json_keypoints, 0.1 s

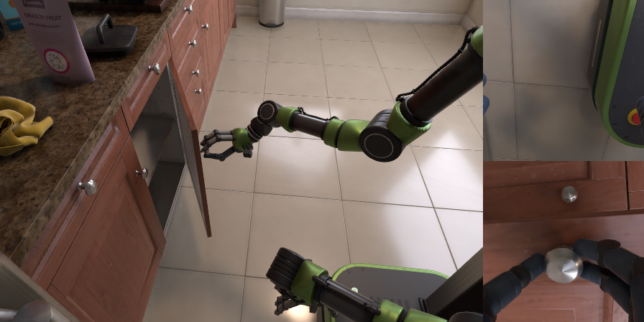R 665 -384 613, 91 41 -8, 7 4 100, 24, tips 0 -23 144, 12 17 144, -12 19 145. L 340 5 429, 0 0 -100, -100 0 0, 126, tips 0 75 145, 12 -74 147, -12 -74 147. Camera 476 321 1316, 8 -69 -72, -99 -11 0
{"right": {"points": [555.8, -432.7, 623.2, 663.3, -384.6, 591.6, 666.5, -383.0, 635.4], "thumb": [0.0, -22.9, 143.9], "index": [11.5, 17.0, 144.4], "middle": [-11.5, 19.3, 144.9]}, "left": {"points": [340.6, 5.2, 548.5, 267.3, 5.5, 428.7, 413.4, 5.4, 428.3], "thumb": [0.0, 75.2, 145.4], "index": [11.5, -74.1, 146.5], "middle": [-11.5, -74.1, 146.5]}}

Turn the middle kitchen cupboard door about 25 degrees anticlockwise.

{"right": {"points": [554.4, -432.6, 625.1, 662.4, -384.2, 599.8, 664.7, -383.1, 630.6], "thumb": [0.0, -21.8, 143.9], "index": [11.5, 16.0, 144.4], "middle": [-11.5, 18.3, 144.9]}, "left": {"points": [340.0, 5.4, 548.7, 266.9, 5.5, 428.7, 413.0, 5.5, 428.6]}}
